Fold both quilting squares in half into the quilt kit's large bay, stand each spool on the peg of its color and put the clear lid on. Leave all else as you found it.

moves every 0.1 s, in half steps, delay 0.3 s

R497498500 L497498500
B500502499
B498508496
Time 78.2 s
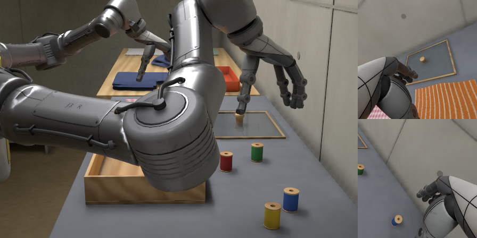C516 R542559482500600500590500543104t509490633i525612635m507613635r489613631e496547393 L486573618500600500410500457104t509510633i525388635m506387635r489387631e393559650

B497516492
B495525488
B494533484
B492540480
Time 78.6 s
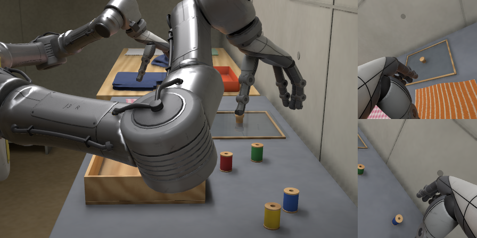C516 R541559482500600500591500542104t509490633i525612635m507613635r489613631e494547394 L486573619499600500409500458104t509510633i525388635m506387635r489387631e393559651

B491546476
B491551474
B490556472
B489562469
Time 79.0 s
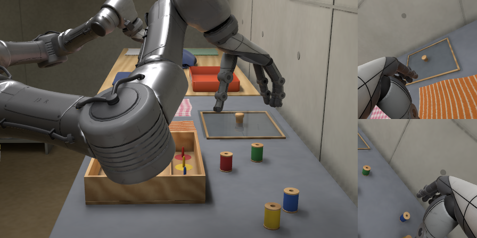C516 R530559486500600500593500537104t509490633i525612635m507613635r489613631e481547399 L483573626500600500407500462104t509510633i525388635m506387635r489387631e392559661

B489566467
B489568466
B488569465
B488569465
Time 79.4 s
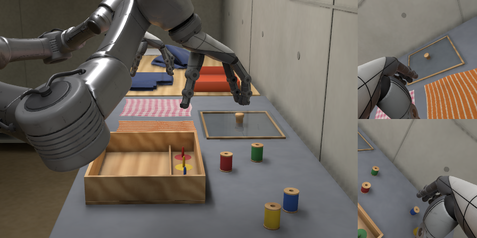C516 R514559493500600500596500529104t509490633i525612635m507613635r489613631e459547411 L479573636500600500404500471104t509510633i525388635m506387635r489387631e392559679

B488569465
B488566467
B488565468
B489561470
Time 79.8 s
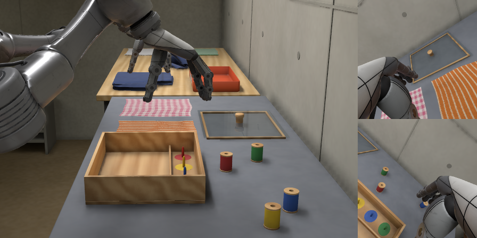C516 R496559504500600500598500519104t509490633i525612635m507613635r489613631e432547427 L476573650500600500402500481104t509510633i525388635m506387635r489387631e395559701

B490556471
B491550474
B492545477
B493539481
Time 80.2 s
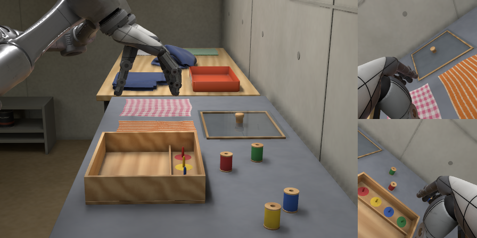C516 R480558515500600500600500509104t509490633i525612635m507613635r489613631e409547446 L475573663500600500400500491104t509510633i525388635m506387635r489387631e399559722

B494531485
B495523488
B497515492
B499507496
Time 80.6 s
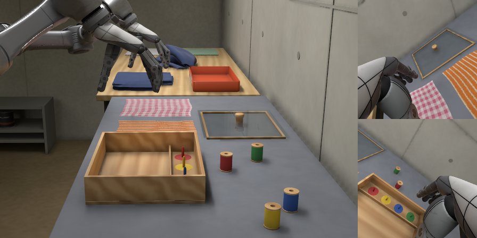C516 R471558524500600500600500503104t509490633i525612635m507613635r489613631e394547460 L475573671500600500400500497104t509510633i525388635m506387635r489387631e403559736

hold
hold
hold
hold
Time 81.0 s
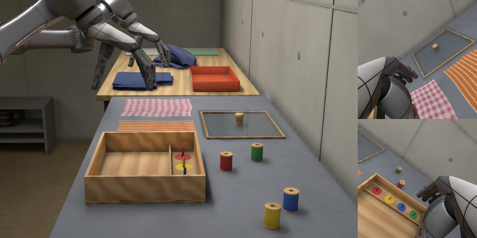C516 R468558526500600500600500500104t509490633i525612635m507613635r489613631e388547465 L475573674500600500400500499104t509510633i525388635m506387635r489387631e405559741

hold
hold
hold
R501510541t500502501i500498501m500497500r500497500 L495506463t500497501i500503501m500503500r500503500
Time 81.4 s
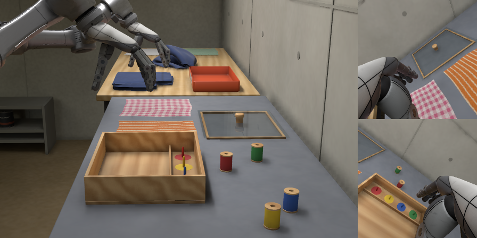C516 R468559526500600500600500501104t509490633i525612635m507613635r489613631e388547465 L475573673500600500400500499104t509510633i525388635m506387635r489387631e405559741

R503520584t501506501i500494501m500494500r500494500 L490514426t501494501i500506501m500506500r500506500
R505524601t501509500i500491500m500491500r500491500 L490518412500502500500t501491500i500509500m500509500r500509500
R504524599t502510500i500492499m500490500r500490500 L490518412t502490500i500510500m500510500r500510500
R501524599t502510500m500489500r500489500 L487516412500502497500t502491499i500509499m500511500r500511500e545490451
R501524599t501505500i500495499m500495500r500495500 L487514418t500497500i500501500m500501500r500505500e538484458
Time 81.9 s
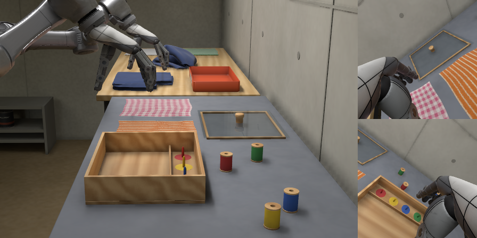C516 R468561534500600500600500500100t509493634i525608636m506610635r489610631e395549469 L474574665500600500400500499100t509507634i525391636m506390635r489390631e409561737

R501524599500500497500t501505500i500495500m500495500r500495500e563496559 L491508450t500490500i500505500m500503500r500505500e525494468
R502524600t501504500i500494500m500496500r500497500e558490563 Lt500498500i500502500r500501500
R502522600t500509500i500496500r500497500e555488563 Lt500497500i500504500m500505500r500503500
R501524599t500501500i500499500m500499500r500499500e551486567 Lt500496500i500502500m500502500r500502500
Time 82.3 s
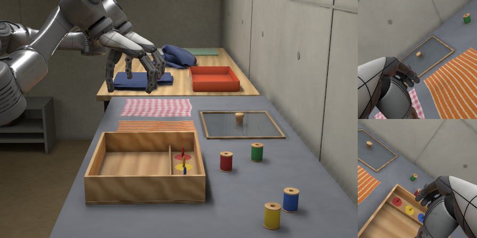C516 R470567556500600500600500500078t511505634i525599635m506598635r489598631e411554481 L472578647501600501400501500078t511496634i525402635m506402635r489402631e419560726

R504524596t500499500r500499500e550496572 Lt501482499i500509500m500504500
R502522598501502499500e550488577 Lt500501500i500501500m500502500
R501528596e544486577
R503520589
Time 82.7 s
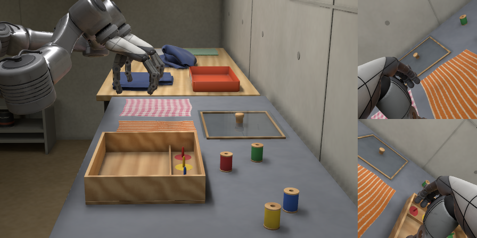C516 R471573577500600499600500500067t512511634i525594635m506594635r489595631e423550495 L472579645501600500400501500070t512491634i525405636m506404635r489405631e420561724

R500512555i500499500m500499500
Lt500501500
hold
hold
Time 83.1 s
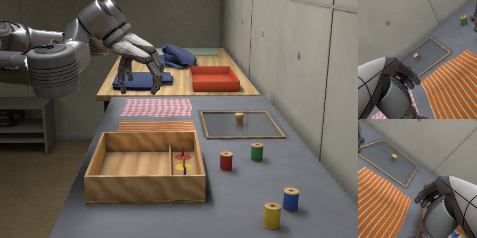C516 R472578598501600499600499499070t512508634i525594635m506594635r489594631e433548513 L472579645501600500400501500068t512491634i525407636m506406635r489405631e420560724

hold
hold
R497498500 L497496500
hold
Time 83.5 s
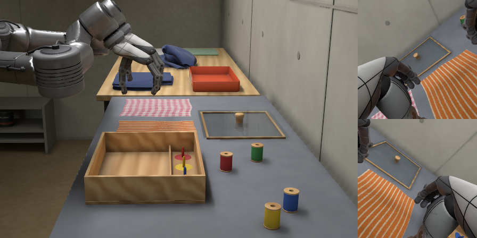C516 R472579601501600500600499499069t512508634i525593635m506593635r489594631e433548514 L472579645501600500400501500069t512492634i525406636m506406635r489405631e420560724

hold
hold
R510534499 L511536497
R523572498 L526574495
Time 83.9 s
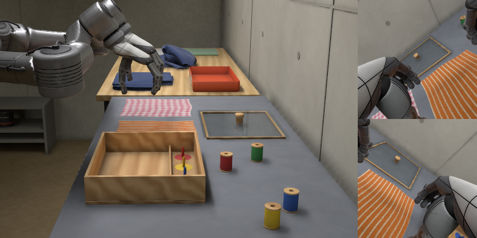C516 R472579601501600500600499499069t512508634i525593635m506593635r489594631e433548514 L472578645501600500400501500069t512492634i525406636m506406635r489405631e420560724

R531590495 L533588496500502500500
R530588493 L533588496
R526586495e493548498 L528586495
R521582496e493546501 L524582496
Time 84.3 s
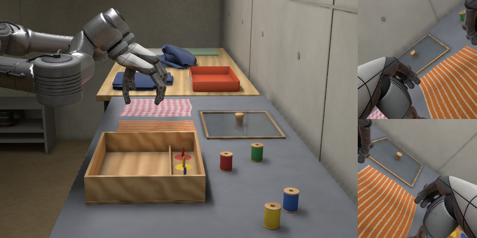C516 R475589601500600500600500499069t512508634i525593635m506593635r489594631e433553514 L476589644500600500400500501070t512492634i525406636m506406635r489405631e420565724

R514572497501502499500e493544501 L514574497
R506560497e493538501 L506560500
R500542500e494526500 L500542500
R497526500 L497524500
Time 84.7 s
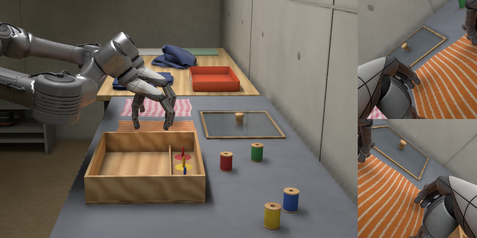C516 R481607600500600500600500499069t512508634i525593635m506593635r489594631e432564514 L482607644500600500400500501070t512492634i525406636m506406635r489405631e418576722

L496512499
hold
R499506499 L499506499
hold
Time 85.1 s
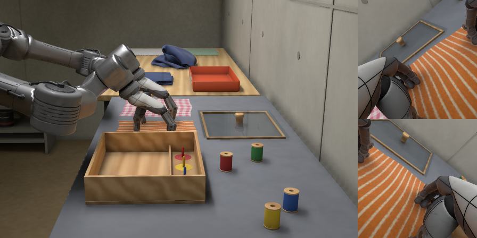C516 R482615600501600500600499498069t512508634i525593635m506594635r489594631e431569514 L483615644501600500400501501069t512492634i525406636m506406635r489405631e416581722

hold
R499504499 L499504499
R499502499t500502500i500498500m500498500r500498500 L499502499t500498500i500501500m500502500r500502500
R501500499t501505500i500495500m500495500r500495500 L501502499t501495500i500504500m500505500r500505500
R503500500i500495500 L504502499i500504500r500505500
R504500499t501505500i500495500m500495500r500495500 L504502499i500505500m500505500r500505500
R504500499t501505500i500495500m500495500r500495500 L504502499t501495500i500505500m500505500r500505500
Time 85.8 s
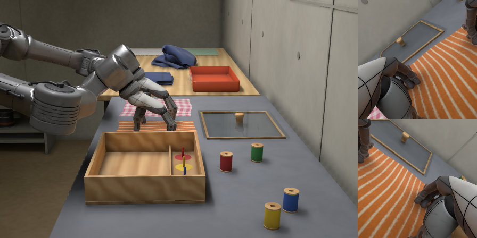C516 R482615600501600500600499498068t512508634i525592635m506593635r489593631e431569514 L483615644501600500400501501069t512492634i525407636m506406635r489407631e416581722

R504502499t501505500i500495500m500495500r500495500 L504502499t501495500i500505500m500505500r500505500
R504502499t501505500i500495500m500495500r500495500 L504502499t501495500i500505500m500505500r500505500
R504502499i500495500m500495500r500495500 L504502499t501495500i500505500m500505500r500505500
R504502499t501505500i500495500m500495500r500495500 L504502499t501495500i501505500m500505500r500505500
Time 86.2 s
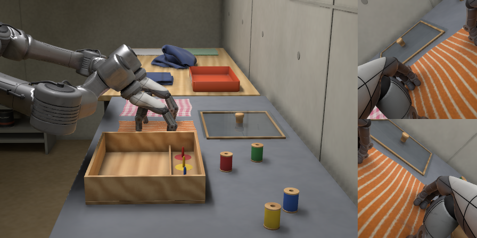C516 R483615600501600500600499498059t512512634i525586635m507588635r489586631e431569514 L484615644501600500400501501061t512489634i524412635m506412635r489413631e416581722

R504502499t501505500i500495500m500495500r500495500 L504502499t501495500i501505500m500505500r500505500
R504502499t501505500i500495500m500495500r500495500 L504502499t501495500i500505500m500505500r500505500
R504502499t501505500i500495500m500495500r500495500 L504502499t501495500i500505500m500504500r500505500
R504502499t501505500i500495500m500495500r500495500 L504502499t501495500i500505500m500504500r500505500
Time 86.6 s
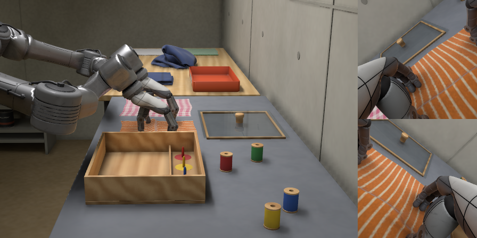C516 R484615600501600500600499498052t513514634i525582635m507583635r489580631e431569514 L485615644501600500400501501053t513486634i525416635m506418635r489420631e417581721

R504502499t501505500i500495500m500495500r500495500 L504502499t501495500i500505500m500504500r500505500
R506502500t501506500i500495500m500496500r500495500 L504502499t501495500i500505500m500504500r500505500
R506502500i500494500m500496500r500495500 L504502499t501495500i500505500m500504500r500505500
R504502499t501506500i500495500m500496500r500495500 L504502499t501494500i501505500m500504500r500505500
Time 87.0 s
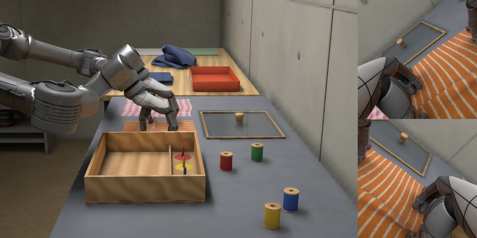C516 R486615600501600500600499498044t513517634i525577636m506576635r489574631e431569515 L487615644501600500400501501044t513483634i524421636m506424635r489426631e417581721

R504502499t501506500i500494500m500496500r500495500 L503502500t501494500i501505500m500504500r500505500
R504502499t501506500i500494500m500495500r500495500 L503502500t501494500i500506500m500504500r500505500
R504502499t501507500i500494500m500495500r500495500 L506502500t501494500i500506500m500504500r500505500
R504502499t501506500i500493499m500495500r500495500 L506502500t501494500i500507500m500504500r500505500
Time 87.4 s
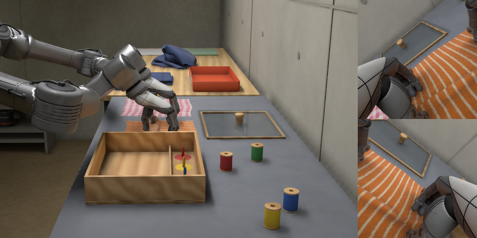C516 R487615600501600500600499498034t514521634i525571636m506571635r489567631e431569515 L488615643501600500400501501036t514480634i525426636m506429635r489432631e418581720

R504502499t501506500i500493499m500495500r500495500 L504502499t501494500i500507499m500504500r500505500
R504502499t501507500i500493500m500495500r500495500 L504502499t501493500i500507499m500504500r500505500e504496496
R506502500t501503499m500495500r500495500 L504502499t501493500i500507499m500505500r500505500e503492500
R507502499i500495500m500495500r500494500 L506502500t501492500m500505500r500505500e503498497
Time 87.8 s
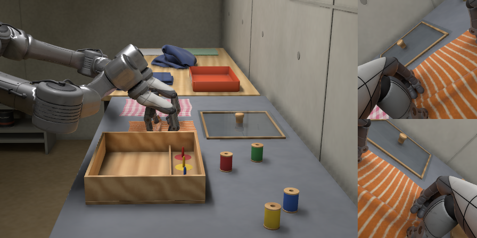C516 R488614600501600500600499498023t514525635i525565636m506565635r489561632e431569515 L489615644501600500400501501025t514474634i525432636m506434635r489439631e418581720

R507502499i500493499m500495500r500494500 L506504500t501496499i500504500m500505500r500505500
R504502499m500495500 L506504500i500504500m500505500r500505500
R501500499i500495499m500495500 L506502500i500504500m500505500
Rm500495500 Li500504500m500505500
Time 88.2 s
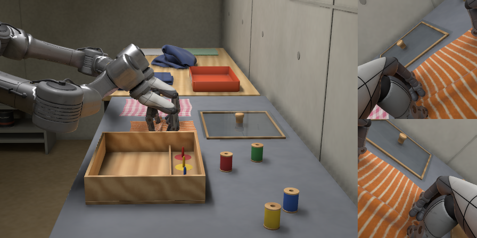C516 R490615600501600500600499498014t515528634i525557635m506559635r489554632e432569516 L490614643500600500400500501018t514474635i525440635m506440635r489445632e419579719

Rt501506500i500499500m500499500 Li500504500m500505500
R497498500t501513498i499496499m500497498 L497500500i500504500m500505500
Rt502519496i498493497m499496497 Lt501492499i499501499m500501499
Rt502518495i497491496m499495497 Lt502485497i498505498m500503498
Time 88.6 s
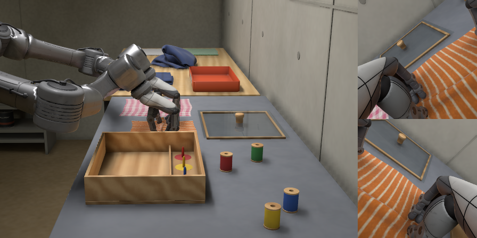C516 R490614599501600500600499498009t515528634i525551635m507554636r489551632e432569516 L491615643501600500400501501012t515473634i525445635m506445636r489449632e419579719

Rt501515495i498492496m500495498 Lt502478495i497509496m500505497
Rt501514495 Lt502479494i498509496
R499500499t501514495 Lt501483495i498508497m500505498
Rt501514495m499495498 Lt501484495i498508497
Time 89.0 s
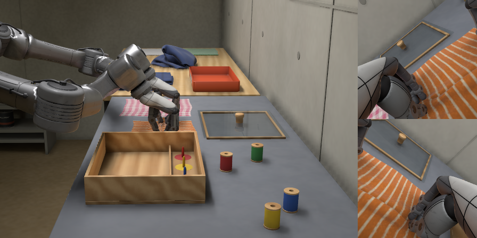C516 R490614600501600500600499498000t517538633i524551634m506552634r489551632e432569516 L491615643501600500400501501002t516466634i524448634m506448635r489449632e419579719

R499498499t501514496 L497498500t501484495i498509497m499505498
R499488499t501514496 L499492501t501483494m499506497
R497478500t501515496 L500480500t501483495i498510496
R499466501t501515495m500494497 L499464499t501484495
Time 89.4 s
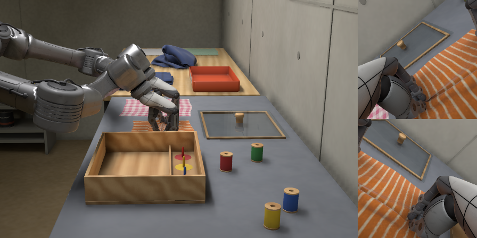C516 R490615599501600500600499498000t517538633i526550634m507551635r489551632e432569516 L491614643501600500400501501000t516463633i523449634m507449635r489449632e419579719

R499454501t501515495 L497454497t501487496m500503499
R497450500t501512495i497493497e506468500 L497450497t501487495
R497454500t501513496m499494498 L497452497t501487495
R497472500t501513496 L497468500t501487495i499506496m499499498r500496500
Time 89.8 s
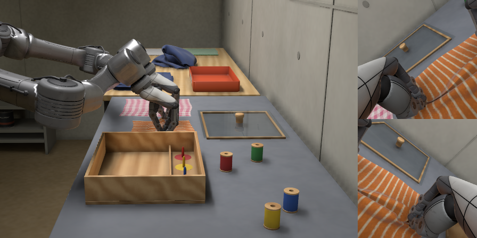C516 R490609600501600500600499498000t517541633i525549633m507551635r489551632e432567516 L491609643501600500400501501000t517458633i524451634m506452634r489449632e420577719

R499488501t501513495 Lt501487495
Rt501514495 Lt501487495i498507496
Rt501514495 Lt500492498i498505498m500500499
Rt501514495 L499498499t500502501i499501500m500498501
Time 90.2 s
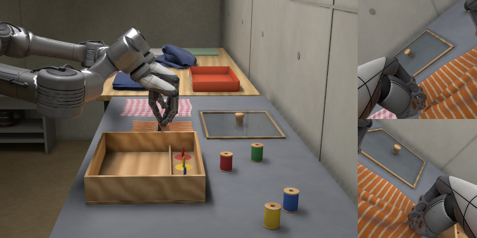C516 R490602600501600500600499498000t517541633i525549634m507551636r489551632e433561516 L491602643501600500400501501000t517457632i525449635m506450634r489447631e421573719

Rt501514495 Lt499505501i499500500
Rt501513495 Li500501500
Rt501513495
Rt501513495 Lt501495498i500504498m500501500
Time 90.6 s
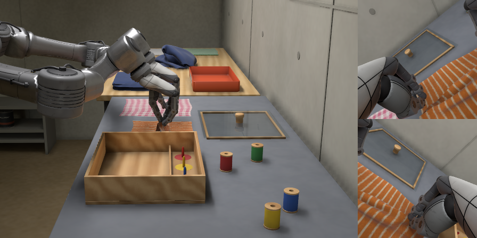C516 R490602600501600500600499498000t517542633i525550634m507551636r489551632e433561516 L491602643501600500400501501000t517457633i525446635m506448634r489445632e421573719

Rt501513495 Lt502487496i498507497m500503499
Rt501513495 Lt501485495i498508496
Rt501513495 Lt501494499i499503499m500501500
Rt501513495 Lt499504501i500499500m500498501
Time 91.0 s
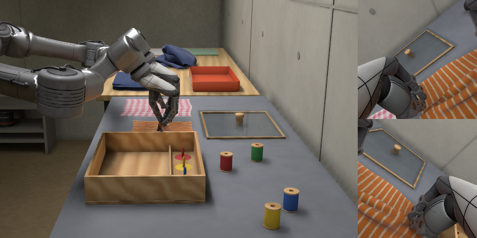C516 R490602600501600500600499498000t517542633i525550634m507551636r489551632e433561516 L491602643501600500400501501000t517459632i525448634m506448634r489445632e421573719

Rt501513495
Rt501512495
Rt501512495 Lt500499500i499501500
Rt501512495 Lt502492497i499505498m500502498
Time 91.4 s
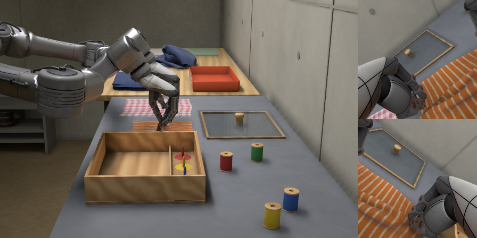C516 R490602600501600500600499498000t517543632i525550634m507551636r489551632e433561516 L491602643501600500400501501000t517458633i525446635m506447635r489445632e421573719

Rt501512496 Lt503486495i498509497m500504498
Rt501512496 Lt501486495i498509496
Rt501512496 Lt501496499i499503499m500501500
Rt501512495 Lt499504501i500499500m500498501
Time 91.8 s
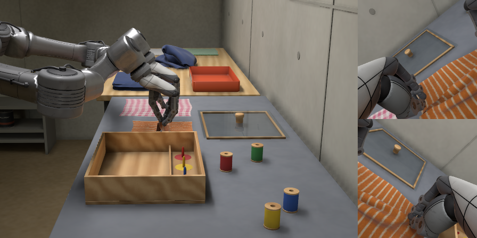C516 R490602600501600500600499498000t517543632i525550634m507551636r489551632e433561516 L491602643501600500400501501000t517458632i525447635m506448634r489445632e421573719

Rt501512495
Rt501512495
Rt501512496 Lt501497499i499502499m500501500
Rt501512496 Lt502490497i498506498m500503499
Rt501512496 Lt501485495i498509496m500504498
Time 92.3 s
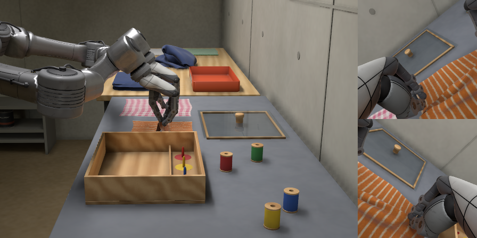C516 R490602600501600500600499498000t517543632i525550634m507551636r489551632e433561516 L491602643501600500400501501000t517459633i525446635m506447635r489445632e421573719

Rt501512496 Lt499502502i500498501m500498501
Rt501512496 Lt499502502i501497501
Rt501512496m499494496 Lt500501502
Rt501512495 Lt500497500
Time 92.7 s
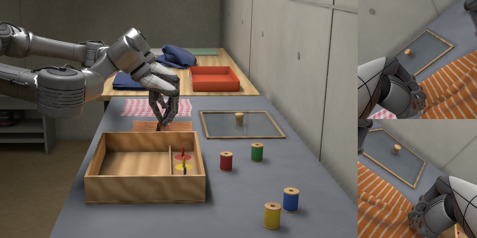C516 R490602600501600500600499498000t517543632i525550634m507551636r489551632e433561516 L491602643501600500400501501000t518457632i525447635m506448634r489445632e421573719

Rt501512495 Lt501495500i500501500
Rt501512496 Lt500495498i499504498m500501499
Rt501512496 Lt501489496i498508497m500503498
Rt501512496 Lt502483493i497510495m500505497
